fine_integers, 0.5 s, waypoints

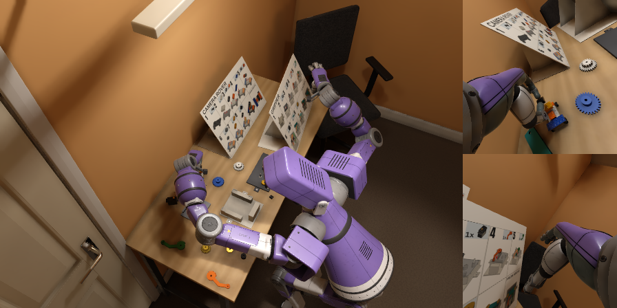R 447 -599 239, 42 -49 -77, 50 -58 64, 96, tips 15 -12 123, 21 106 124, 4 106 125, -13 107 122. L 658 35 82, 3 -6 -100, -42 90 -6, 4, tips 18 -33 106, 18 -59 108, 7 -45 63, -10 -43 56. Base. Camera -19 699 1495, 34 -47 -82, -82 -57 -2
44705,-59926,23932,23127,8668,3122,9600,1498,-1212,12304,2109,10574,12421,398,10640,12529,-1252,10680,12159,65796,3520,8239,-6755,30509,-987,446,1831,-3288,10612,1811,-5950,10796,667,-4520,6264,-998,-4304,5570,0,0,0

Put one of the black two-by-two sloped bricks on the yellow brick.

44705,-59941,23922,23130,8670,3127,9600,1492,-1200,12307,2112,10562,12425,393,10631,12533,-1256,10665,12164,68011,4701,6113,-6919,30689,-786,23,1731,-3688,10412,2011,-5150,10396,670,-4437,6320,-996,-4307,5563,-3,3,0
